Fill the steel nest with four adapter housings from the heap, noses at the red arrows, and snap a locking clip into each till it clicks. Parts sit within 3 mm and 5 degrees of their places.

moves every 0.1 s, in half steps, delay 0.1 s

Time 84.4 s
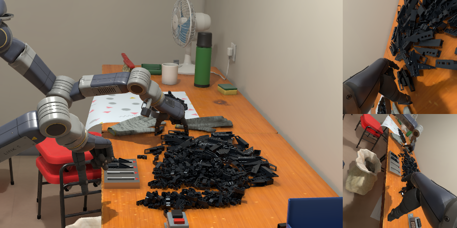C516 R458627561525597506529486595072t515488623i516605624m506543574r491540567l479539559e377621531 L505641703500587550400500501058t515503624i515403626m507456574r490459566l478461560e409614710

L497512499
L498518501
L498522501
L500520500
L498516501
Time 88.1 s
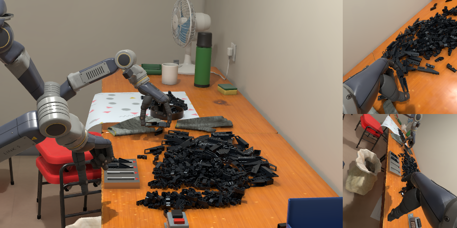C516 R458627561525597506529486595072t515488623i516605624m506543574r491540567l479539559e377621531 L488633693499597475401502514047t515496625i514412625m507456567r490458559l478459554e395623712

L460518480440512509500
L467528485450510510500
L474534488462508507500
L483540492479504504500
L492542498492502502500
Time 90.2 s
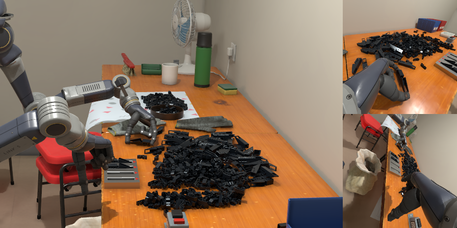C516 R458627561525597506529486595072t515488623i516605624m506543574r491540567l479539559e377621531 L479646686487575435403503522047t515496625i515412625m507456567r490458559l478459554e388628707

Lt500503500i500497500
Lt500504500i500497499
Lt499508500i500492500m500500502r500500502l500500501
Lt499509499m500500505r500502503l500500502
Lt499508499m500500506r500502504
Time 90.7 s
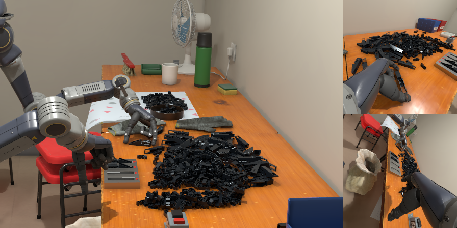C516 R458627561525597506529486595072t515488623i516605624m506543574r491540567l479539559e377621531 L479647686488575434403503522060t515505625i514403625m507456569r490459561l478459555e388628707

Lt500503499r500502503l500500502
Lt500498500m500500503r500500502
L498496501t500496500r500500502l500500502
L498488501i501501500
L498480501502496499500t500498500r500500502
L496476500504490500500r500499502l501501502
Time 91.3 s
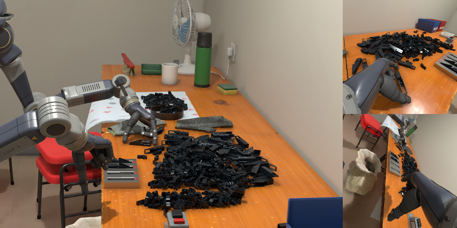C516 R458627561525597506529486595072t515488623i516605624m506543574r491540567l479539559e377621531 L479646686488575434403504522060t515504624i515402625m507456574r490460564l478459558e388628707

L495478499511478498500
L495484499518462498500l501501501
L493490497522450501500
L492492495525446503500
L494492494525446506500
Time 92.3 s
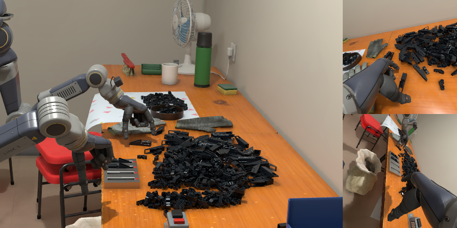C516 R458627561525597506529486595072t515488623i516605624m506543574r491540567l479539559e377621531 L478640686521594473418501442059t515504624i515403625m507456574r490460566l479461559e381634695

L501496497519444519500
L502494499515444521500
L501494497514444522500
L502496499510444524500
L502496499506452522500
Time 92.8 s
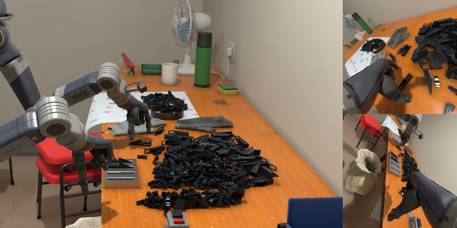C516 R458627561525597506529486595072t515488623i516605624m506543574r491540567l479539559e377621531 L479639686511599496459501409059t515504624i515403625m507456574r490460566l479461559e402625693

L502492499505466516500e543472459
L500494500502480511500e517490440
L497500499501490506500
hold
L498500504500500500500
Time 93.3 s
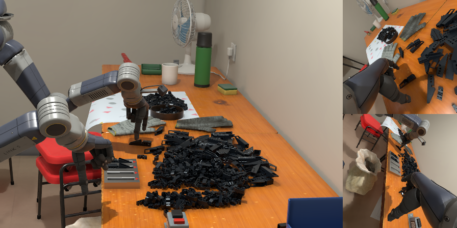C516 R458627560525597506529486595072t515488623i516605624m506543574r491540567l479539559e377621532 L479638686500600500482500402059t515504624i515403625m507456574r490460566l479461559e408622683

hold
hold
hold
L498500501t500493500i500507500
L497502502500498500500t500487500i500513500
L498504504500496500500t500487500i500513500
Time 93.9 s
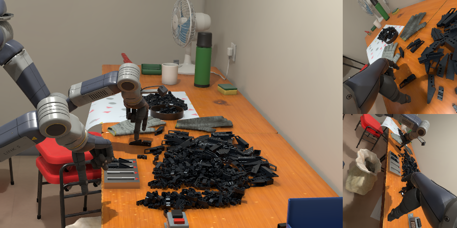C516 R458627561525597507529486595072t515488623i516605624m506543574r491540567l479539559e377621532 L479639686500600500482500402053t515500624i515407625m507456574r490460566l479461559e408622684

L498506504497494499500t500487500i500513500
L498506504t500488500i500513500
L498510504500496500500t500489500i500512500
L498516504t500491500i500511500
L497522502t500492500i500505500
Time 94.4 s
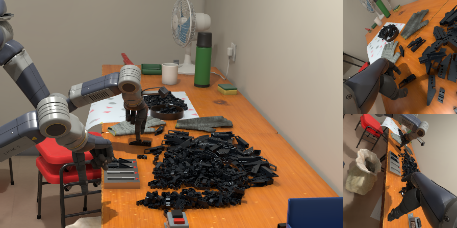C516 R458627561525597506529486595072t515488623i516605624m506543574r491540567l479539559e377621532 L479641687500600500486499401024t515481624i515428625m507456574r490460566l479461559e407622683

L497522502t500497500i500504500
L499516503t500498499i500504499r500500499
L499508503t500499500i500502500
Lt500497500i500502500
Lt501492499i501506499m500500498r500500498l500500498
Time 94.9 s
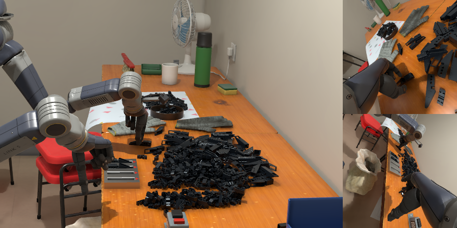C516 R458627561525597506529486595072t515488623i516605624m506543574r491540567l479539559e377621532 L479645687500600500486500401015t515476624i516434625m507456574r490460566l479461559e406623683

Lt500499500i500501500m499500500r500500501l500501500
Lt499500500i499498500r500500501l500500501
L498500501t499502501
Lt500494501i500503501m500500501
Lt500496500i500503500
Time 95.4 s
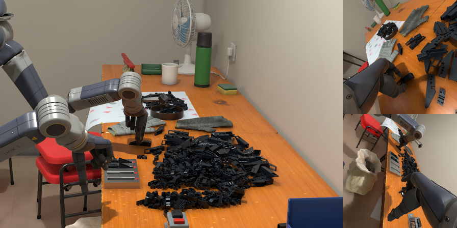C516 R458627561525597506529486595072t515488623i516605624m506543574r491540567l479539559e377621532 L479646687500600500486500401013t515473624i515434625m506456574r490460566l479461560e406623683

Lt500494500i500505500
Lt500499500
Lt500495499i500505499m500500498r500500498l500500499
Lt500495499i500505499m500500497r500500497l500500497
L498496501i501505499m500500497
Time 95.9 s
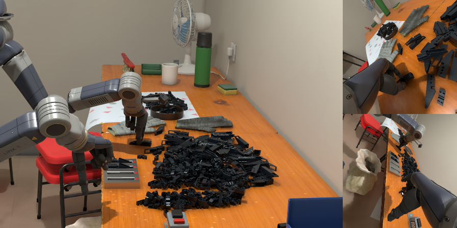C516 R458627561525597506529486595072t515488623i516605624m506543574r491540567l479539559e377621532 L479646687500600500486500401004t515467624i515439625m506456573r490460565l479461559e406623683

L498492501m500500497r500500497
L497482499t501495499i501505499m500500497r500500497l501500498
L496472500m500500497l500499498
L498468501m500500497r500499498e510494489
L500472500e508494479
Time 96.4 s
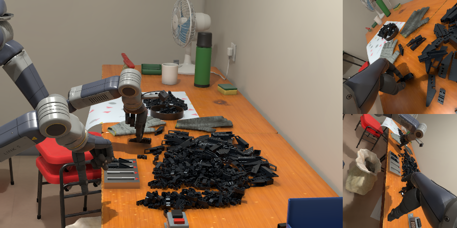C516 R458627561525597506529486595072t515488623i516605624m506543574r491540567l479539559e377621531 L478641687500600500486500401003t515466625i516440626m506456569r490460561l479460555e407622682

L499482498e505496481
L498492501e501498490
hold
hold
hold
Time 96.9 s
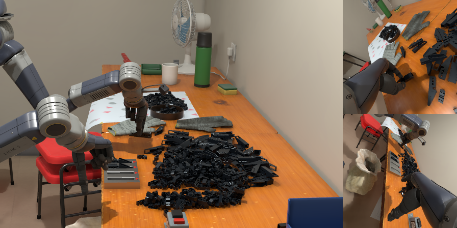C516 R458627561525597506529486595072t515488623i516605624m506543574r491540567l479539559e377621531 L479638687500600500486500401003t515466625i516440626m506456567r490459560l478460555e408622680

L498496492500510500500
L495494480497522499500
L494490466497538499500
L492486456498554501500
L493488446497562502500
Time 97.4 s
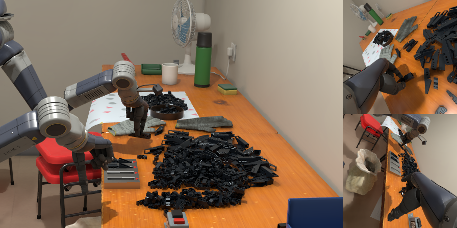C516 R458627561525597507529486595072t515488623i516605624m506543574r491540567l479539559e377621532 L478637681499600499465498406003t515466625i516440626m506456567r490459560l478460555e405623680

L494492445497564502500
L493498446497566502500
L490500445497566502500
L491500442497566502500
L491498442498566501500
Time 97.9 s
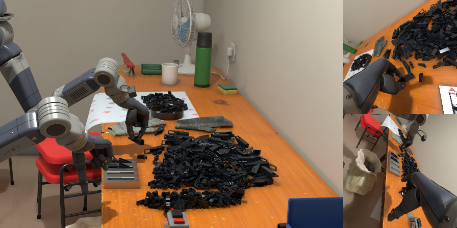C516 R458627561525597507529486595072t515488623i516605624m506543574r491540567l479539559e377621531 L476636663495600498414495450003t515466625i516440626m506456567r490459560l478460555e399628681

L492498444498566501500
L492500444498566504500
L492498444498566504500
L492496444499566503500
L491498442499566503500
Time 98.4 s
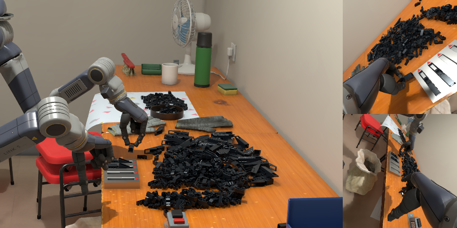C516 R458627561525597506529486595072t515488623i516605624m506543574r491540567l479539559e377621531 L473635647492600502401492511003t515466625i516440626m506456567r490459560l478460555e399628682

L492500441499566503500
L492500441501566502500
L490500441501566502500
L490498441501566502500
L490498441501566502500
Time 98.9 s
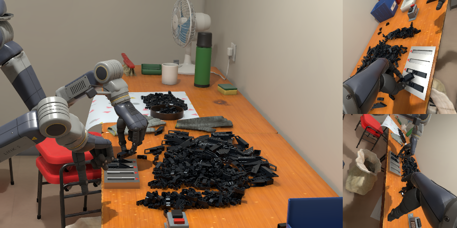C516 R458627561525597506529486595072t515488623i516605624m506543574r491540567l479539559e377621531 L471635631492599509427489567003t515466625i516440626m506456567r490459560l478460555e405624681

L490502441501564502500
L489506444501564502500
L489510448503562501500
L492512453503556501500
L494512466500540500500
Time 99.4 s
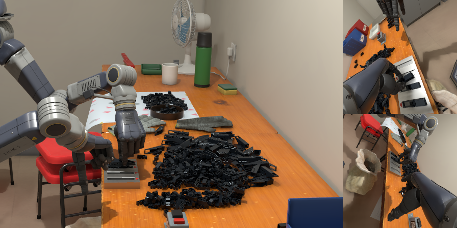C516 R458627561525597506529486595072t515488623i516605624m506543574r491540567l479539559e377621532 L469638616497599515476485596003t515466625i516440626m506456567r490459560l478460555e414616677

L494508483500524500500
L494504494
hold
hold
hold
hold
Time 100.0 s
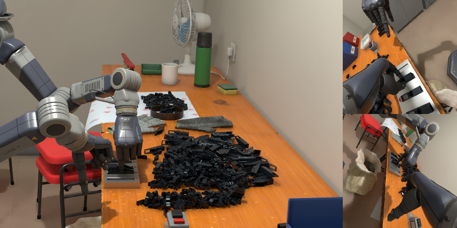C516 R458627561525597506529486595072t515488623i516605624m506543574r491540567l479539559e377621532 L469639614499599515487485598003t515466625i516440626m506456567r490459560l478460555e415615675

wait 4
L499498503
hold
hold
hold
L498502501501500497500
L498508501502502496500
L497510499502502496500
L497506499
